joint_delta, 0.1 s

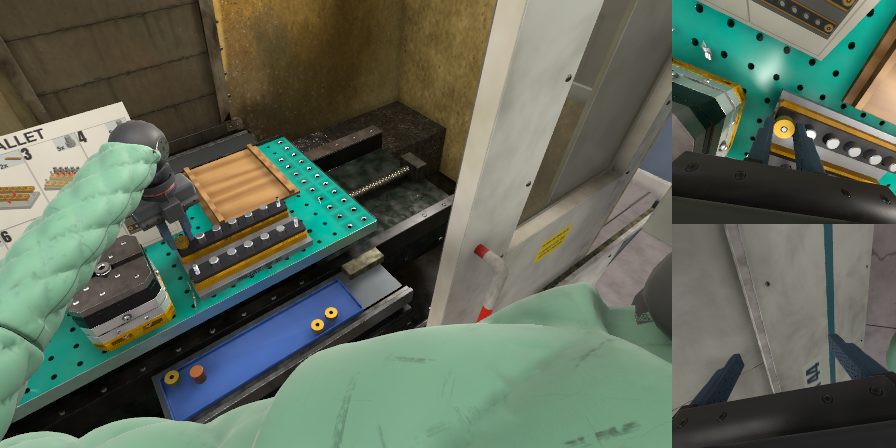R joints -28 53 -54 113 -69 -50 16, 240 -275 725, 81 8 -58, -57 -10 -81, 110. L joints 43 52 -52 96 63 -91 49, 769 396 1017, 0 0 -100, 25 -97 0, 26. Torso joints 931. Base. Camera 135 370 1568, 64 -32 -70, -49 -87 -4

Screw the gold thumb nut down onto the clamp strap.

L521509468500512517213474 B500500500
